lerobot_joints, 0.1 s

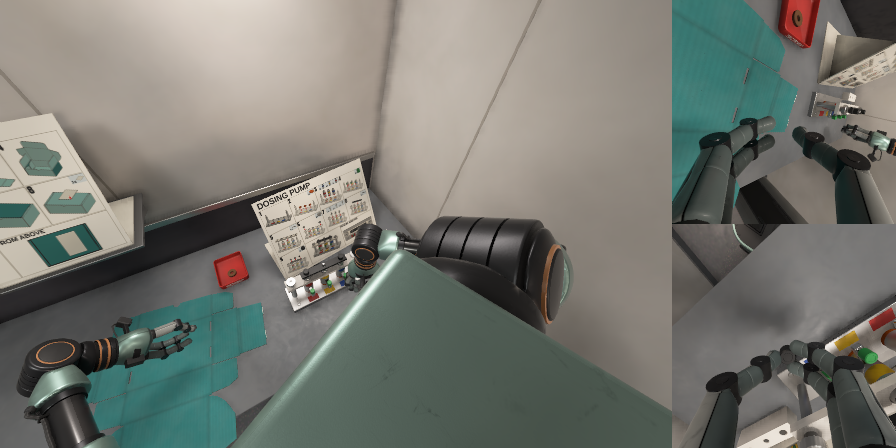R joints -33 48 119 39 -78 -13, 270 -385 88, 0 -1 -100, 83 56 0, 6, tips 0 -11 145, 12 14 147, -12 10 146. L joints 25 -5 66 40 -97 84, 522 35 141, -12 -69 -72, -15 -70 70, 18, tips 0 18 146, 12 -17 146, -12 -17 147. Torso joints 908. Base. Head -50 50. Camera 102 -61 816, 41 -49 -77, -77 -64 0
{"right_j1.pos": -32.9, "right_j2.pos": 47.6, "right_j3.pos": 118.7, "right_j4.pos": 38.9, "right_j5.pos": -78.3, "right_j6.pos": -13.0, "right_grip.pos": 5, "right_thumb_x.pos": 0.0, "right_thumb_y.pos": -10.8, "right_thumb_z.pos": 145.2, "right_index_x.pos": 11.5, "right_index_y.pos": 14.4, "right_index_z.pos": 146.7, "right_middle_x.pos": -11.5, "right_middle_y.pos": 10.2, "right_middle_z.pos": 146.2, "left_j1.pos": 25.2, "left_j2.pos": -4.9, "left_j3.pos": 66.2, "left_j4.pos": 39.7, "left_j5.pos": -96.7, "left_j6.pos": 83.7, "left_grip.pos": 14, "left_thumb_x.pos": 0.0, "left_thumb_y.pos": 17.9, "left_thumb_z.pos": 145.6, "left_index_x.pos": 11.5, "left_index_y.pos": -17.2, "left_index_z.pos": 146.3, "left_middle_x.pos": -11.5, "left_middle_y.pos": -17.4, "left_middle_z.pos": 146.7, "t1.pos": 908.5, "forward.pos": 0.0, "left.pos": 0.0, "turn_left.pos": 0.0, "pan.pos": -50.1, "tilt.pos": 49.9}

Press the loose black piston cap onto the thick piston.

{"right_j1.pos": -32.2, "right_j2.pos": 51.3, "right_j3.pos": 121.3, "right_j4.pos": 41.8, "right_j5.pos": -79.8, "right_j6.pos": -3.2, "right_grip.pos": 0, "right_thumb_x.pos": 0.0, "right_thumb_y.pos": 1.7, "right_thumb_z.pos": 139.7, "right_index_x.pos": 11.5, "right_index_y.pos": 3.8, "right_index_z.pos": 142.8, "right_middle_x.pos": -11.5, "right_middle_y.pos": 1.8, "right_middle_z.pos": 142.6, "left_j1.pos": 25.2, "left_j2.pos": -4.9, "left_j3.pos": 66.3, "left_j4.pos": 39.6, "left_j5.pos": -96.7, "left_j6.pos": 83.8, "left_grip.pos": 15, "left_thumb_x.pos": 0.0, "left_thumb_y.pos": 17.9, "left_thumb_z.pos": 145.5, "left_index_x.pos": 11.5, "left_index_y.pos": -17.3, "left_index_z.pos": 146.3, "left_middle_x.pos": -11.5, "left_middle_y.pos": -17.4, "left_middle_z.pos": 146.8, "t1.pos": 908.5, "forward.pos": 0.2, "left.pos": 0.1, "turn_left.pos": 0.0, "pan.pos": -50.0, "tilt.pos": 50.0}
